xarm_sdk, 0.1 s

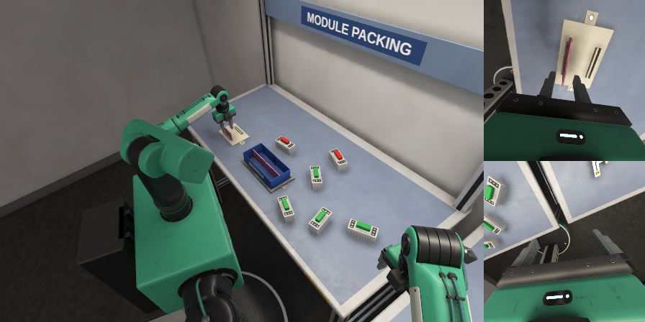R 479 -293 1142, 0 0 -100, 0 -100 0, 110. L 304 711 939, 0 0 -100, 97 24 0, 36. Base. Camera 164 -424 1844, 11 69 -71, 94 -30 -15
right.set_servo_cartesian([479.4, -293.0, 1141.6, 179.9, 0.1, 0.0])
right.set_gripper_position(850)
left.set_servo_cartesian([303.6, 711.5, 939.2, -179.9, 0.0, 104.0])
left.set_gripper_position(281)
base.move(0.0, 0.0, 0.0)

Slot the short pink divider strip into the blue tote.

right.set_servo_cartesian([479.4, -293.1, 1141.5, 179.9, 0.1, 0.0])
left.set_servo_cartesian([304.1, 711.1, 919.9, -180.0, 0.1, 104.0])
